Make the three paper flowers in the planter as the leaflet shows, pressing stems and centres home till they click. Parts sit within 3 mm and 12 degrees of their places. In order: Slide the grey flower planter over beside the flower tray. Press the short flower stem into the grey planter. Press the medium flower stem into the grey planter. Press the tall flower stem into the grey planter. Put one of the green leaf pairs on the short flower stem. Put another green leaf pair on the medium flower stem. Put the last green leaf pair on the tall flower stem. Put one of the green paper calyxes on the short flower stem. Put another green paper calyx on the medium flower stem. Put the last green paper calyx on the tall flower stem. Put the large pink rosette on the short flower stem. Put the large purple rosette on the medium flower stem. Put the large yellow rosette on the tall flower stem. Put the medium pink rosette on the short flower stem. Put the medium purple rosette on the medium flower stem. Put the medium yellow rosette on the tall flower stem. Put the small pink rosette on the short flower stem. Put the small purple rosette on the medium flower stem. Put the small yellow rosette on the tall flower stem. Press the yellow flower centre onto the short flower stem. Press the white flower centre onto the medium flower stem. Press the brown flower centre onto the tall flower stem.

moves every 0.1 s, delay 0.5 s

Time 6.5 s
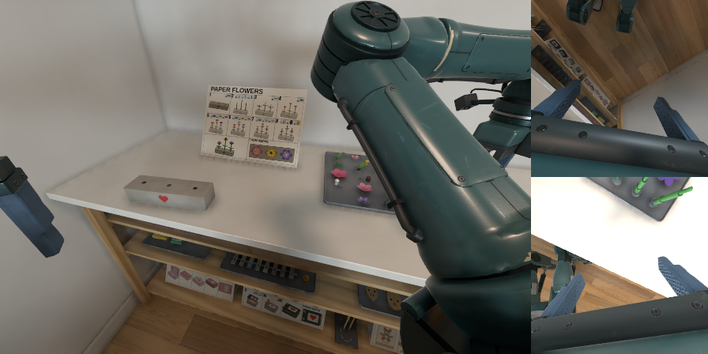C532 R600558333503600499590498544110e527502321 L437542277500600501411500454110e381518237 E474533

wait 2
L501501503501501499500
L501503507503503497500
L501505512505504495500
L502506517508506494500
L502506522510508493500e495511496
L501506527513509492500e494513494
L500507531516510492500e493515492
L497506534519512493500
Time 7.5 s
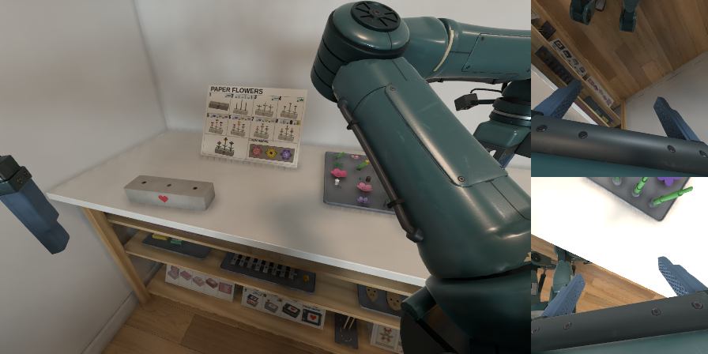C532 R600558333503600499590498544110e527502321 L438543279503600504410504457110e381519237 E474533

L494504538522513495500
L489502541526513497500
L484500542529513500500
L479498541531513505500
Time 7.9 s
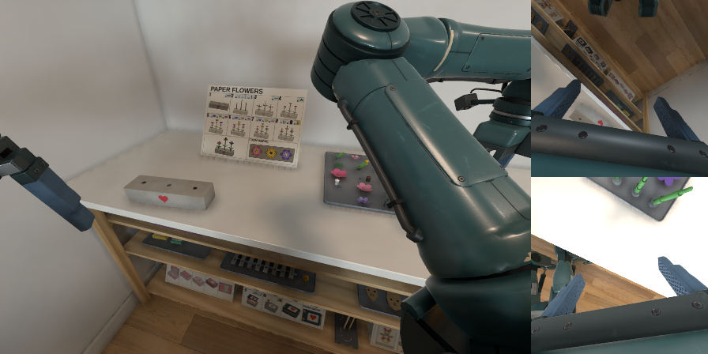C532 R600558333503600499590498544110e527502321 L438545290515597520407521470110e378525236 E474533

L473496540533512510500
L468493537534511515500
L464491532535510521500
L461490526535509526500
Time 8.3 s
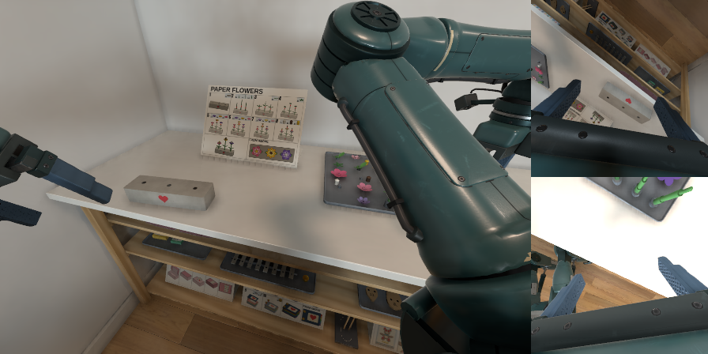C532 R600558333503600499590498544110e527502321 L434547307527584547405532499110e375534232 E474533

L461490518534508531500e498519475
L461489511533507536500e499519473
L465489504531505539500e500515473
L470490498529504543500e501512474
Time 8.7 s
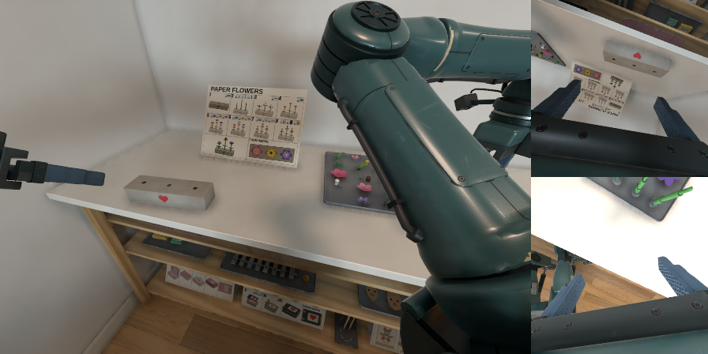C532 R600558333503600499590498544110e527502321 L422545323526558577404507527110e372543224 E474533

L476492492527503546500e501508472
L483494487525503546500e502505474
L491497484522503546500e503505477
L497500482521503546500
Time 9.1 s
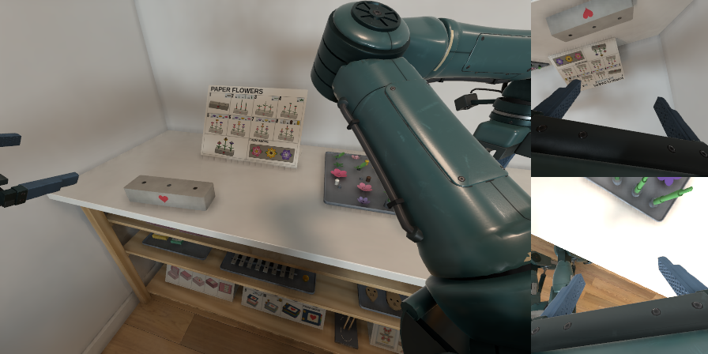C532 R600558333503600499590498544110e527503321 L405541330517524596420447527110e372552213 E474533

L503503480519504545500
L508506479517505542500
L512509478516505540500
L515512478515506537500e503495485
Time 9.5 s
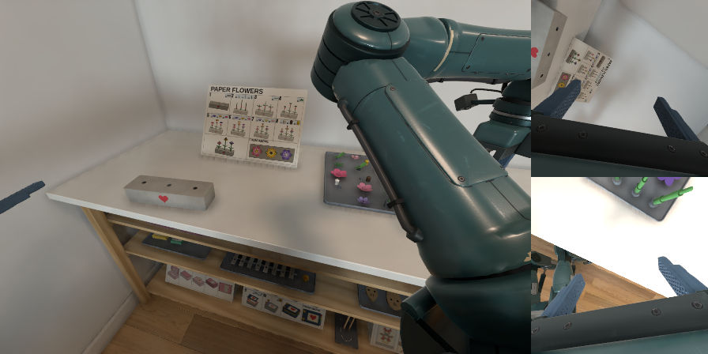C532 R600558333503600499590498544110e527502321 L395538326515496599475403500110e372555201 E474533

L516514479514507533500
L515513480512507529500
L514514482510507526500
L513513484509507522500
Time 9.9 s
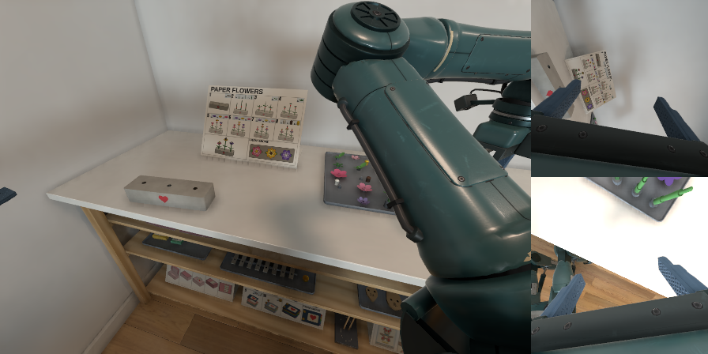C532 R600558333503600499590498544110e527502321 L397540317529484594540412473110e373555192 E474533

L511512486507506517500
L508510488505505512500
L506506492504503508500
L503504496502502505500
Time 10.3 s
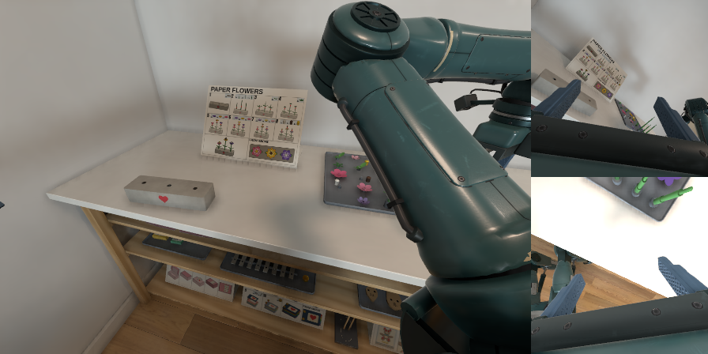C532 R600558333503600499590498544110e527502321 L403545308546484587571448453110e375553185 E474533

hold
hold
hold
R500498500 L500498500
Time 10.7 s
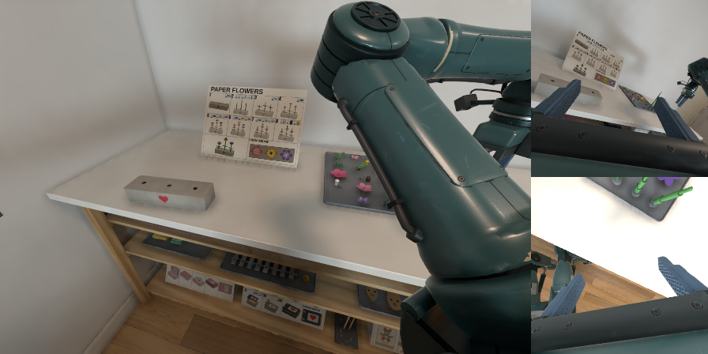C532 R600558333503600499590498544110e527502321 L407550303556488582577471443110e375550183 E474533

R500493500e500494500 L500493500e500494500
R500486500e500486500 L500486500e500486500
R500481500e500480500 L500480500e500481500
R500476500e500478499 L500476500e500479500
R500475500e500478499 L500475500e500479500
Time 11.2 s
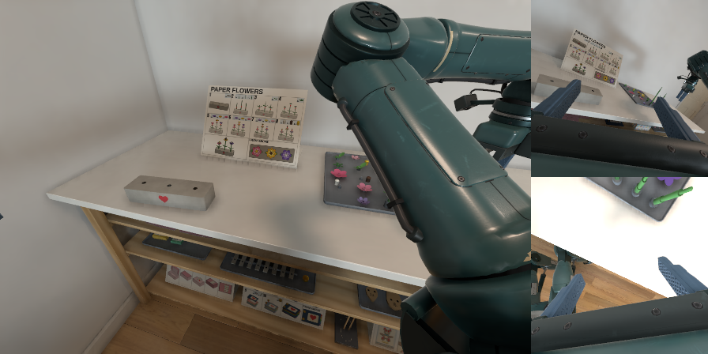C532 R600558333503600499590498544110e527502321 L408551302557489581577473442110e375550182 E474533

R500477500e500479500 L500477500e500479500
R500480500e500479500 L500480500e500479500
R500481500e500480500 L500480500e500479500
R500480500e500480500 L500480500e500480500
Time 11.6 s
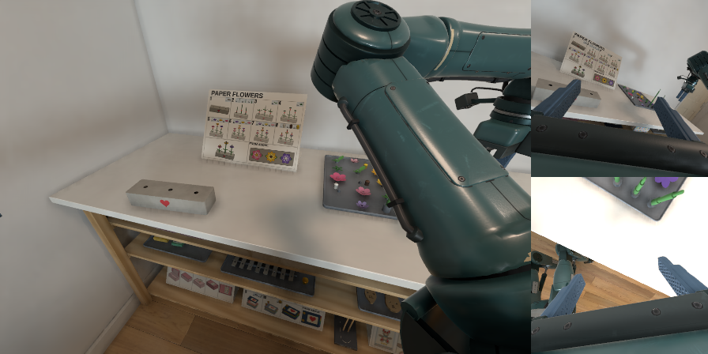C532 R600558333503600499590498544110e527502321 L408550302557489581577474442110e375550182 E474533

R500480500e500480500 L500481500e500480500
R500481500e500480500 L500481500e500480500
R500480500e500480500 L500480500e500480500
R500480500e500480500 L500480500e500481500
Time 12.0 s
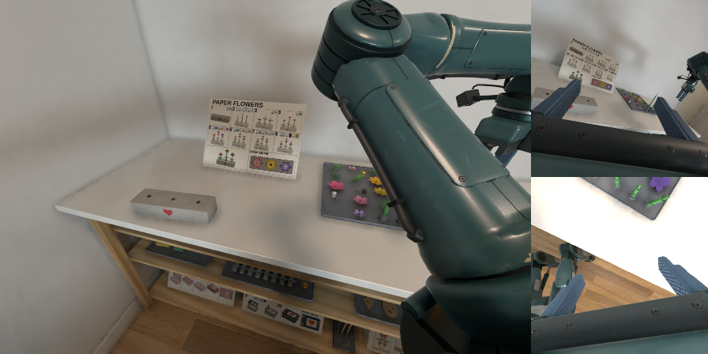C532 R600556333503600499590498544110e527502320 L408549302557489581577473442110e376550182 E474533

R500480500e500480500 L500480500e500480500
R500481500e500481500 L500481500e500480500
R500485500e500482501 L500484500e500482500
R500492500e500487502 L500491500e500487500
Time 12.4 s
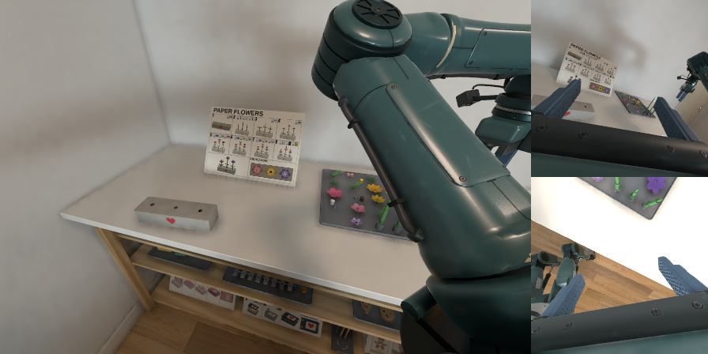C532 R600556333503600499590498544110e527501320 L408549302557489581577473442110e376548182 E474533

hold
hold
R500499500 L500500500
hold
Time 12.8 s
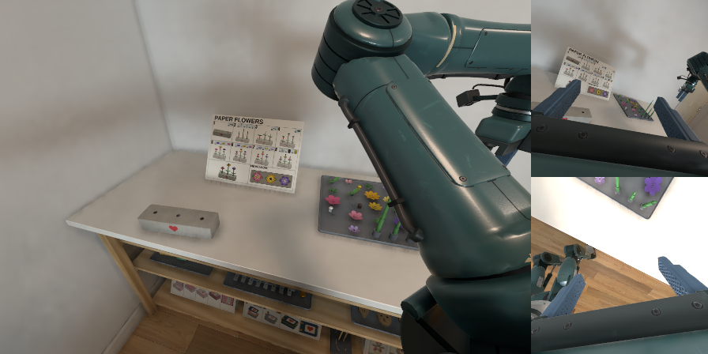C532 R600556333503600499590498544110e527502320 L408548302557489581577473442110e376549182 E474533

hold
B501500498
B505501491
B512502480
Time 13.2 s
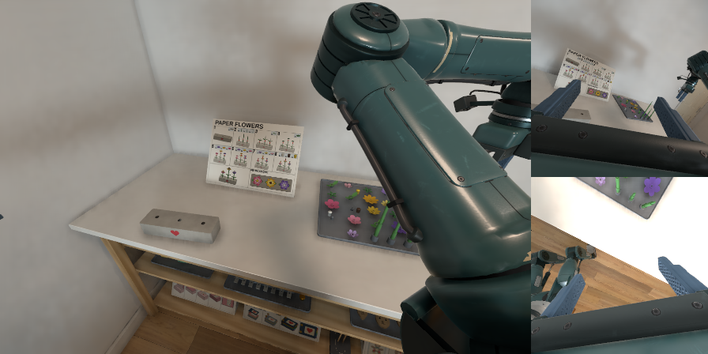C532 R600559333503600499590498544110e527503321 L408551302557489581577473442110e376550182 E474533

B519503468
B525503457
B530504448
B535504440
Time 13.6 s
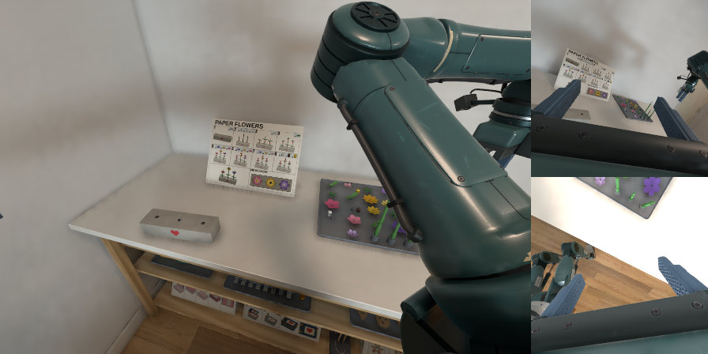C532 R600558333503600499590498544110e527502321 L408550302557489581577473442110e376550182 E474533

B539504433
B542505428
B544505425
B545504423
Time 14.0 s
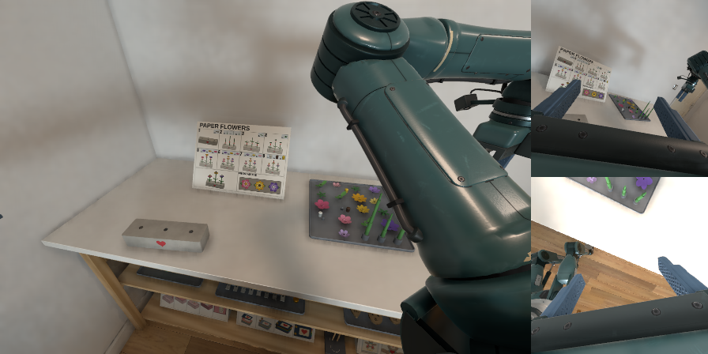C532 R600558333503600499590498544110e527502321 L408550302557489581577473442110e376550182 E474533

B545504422
B544505424
B542505428
B539504433
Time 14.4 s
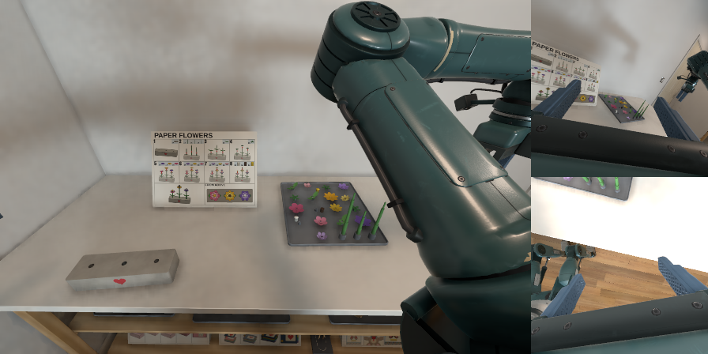C532 R600558333503600499590498544110e527502321 L408550302557489581577473442110e376550182 E474533

B535504439
B530503448
B525503457
B519503467
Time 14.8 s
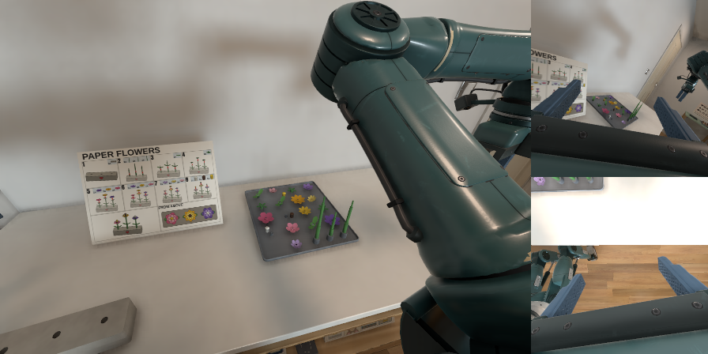C532 R600558333503600499590498544110e527502321 L408550302558489581577473442110e376550182 E474533

B512502478
B506501489
hold
hold
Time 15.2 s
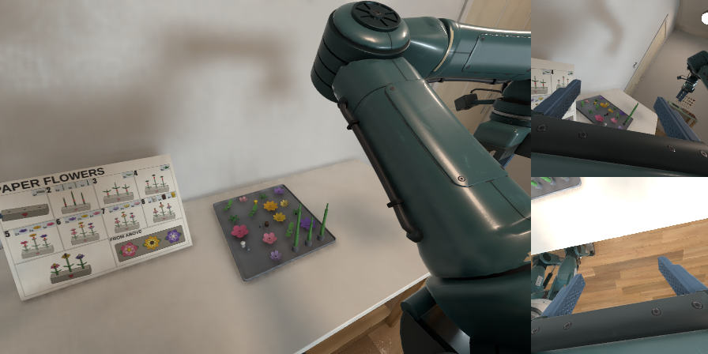C532 R600558333503600499590498544110e527502320 L408550302558489581577473442110e376550182 E474533

hold
hold
hold
E511502
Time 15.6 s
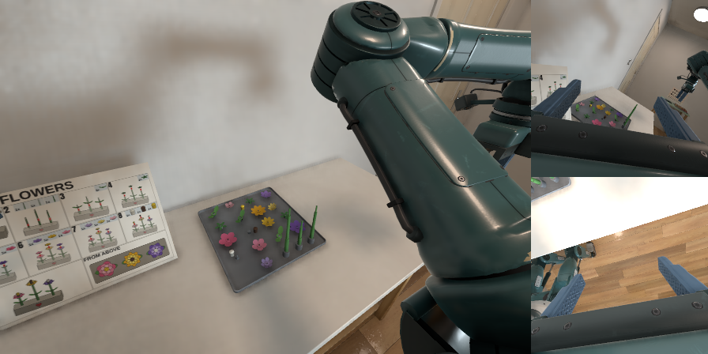C532 R600558333503600499590498544110e527502320 L408550302558489581577473442110e376550182 E474533

E536508
E570516
E602523
E625527
E632529
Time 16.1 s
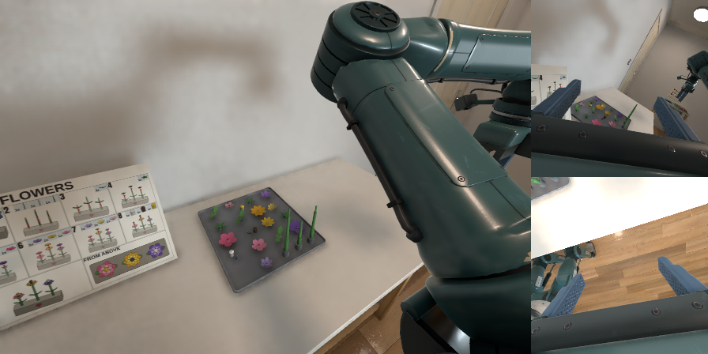C532 R600558333503600499590498544110e527502321 L408550302557489581577473442110e376550182 E474533

E624527
E601522
E566515
hold
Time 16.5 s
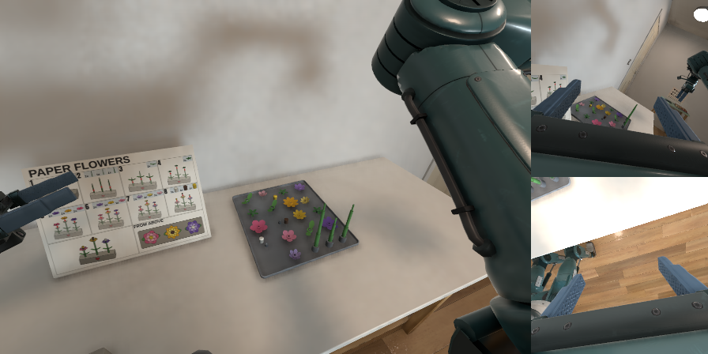C535 R623557307502600498598498521110e549501312 L429549323575489565561473425110e368549215 E488536

hold
hold
hold
hold
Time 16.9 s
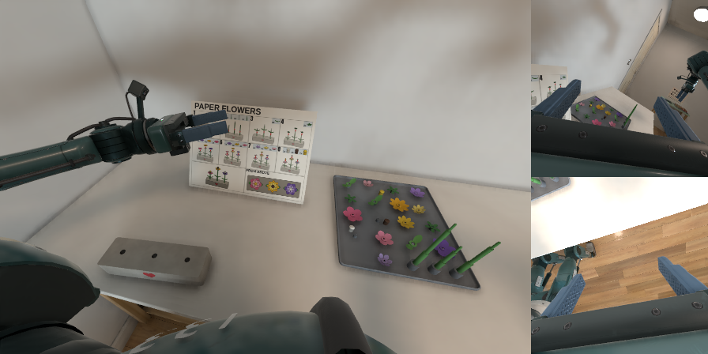C542 R645555235501600497595498468110e585499278 L488547349598489517513473405110e380547287 E519542

hold
hold
hold
Le501508499
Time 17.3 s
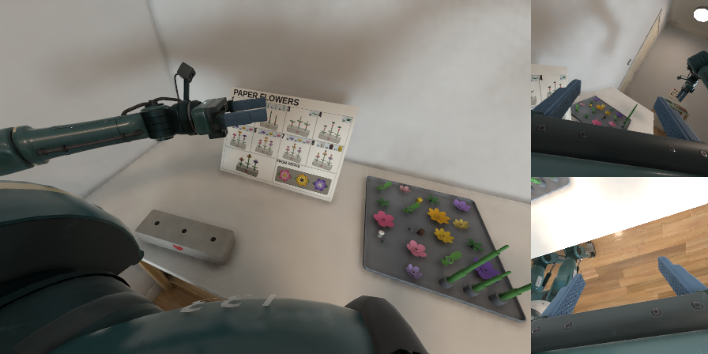C543 R645554218501600497590498457110e590498268 L502546350599489505502473404110e387546302 E526544

Le501514498
Le501514498
Le502516498
Le502518497
Le503520497
Le505523497
Le506523497
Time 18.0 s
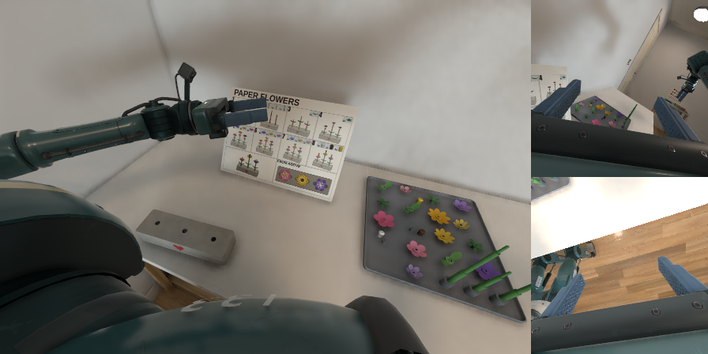C543 R645554218501600497590498457110e590498268 L502546350599489505502473404110e387549301 E526544

Le507525496
Le509527496
Le511528496
Le512527496
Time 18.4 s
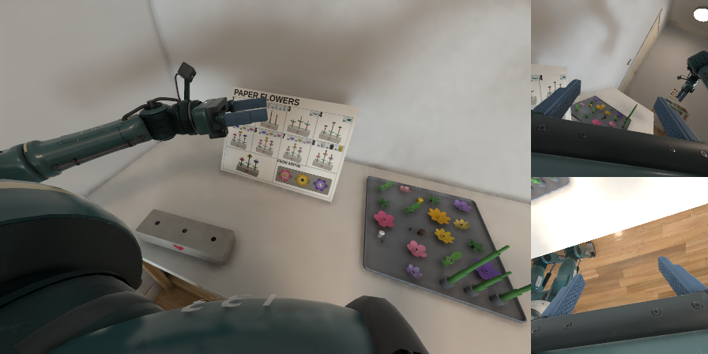C543 R645554218501600497590498457110e590498268 L502546350599489505502473404110e388557300 E526544

hold
hold
hold
L487506495500500501500e495505487
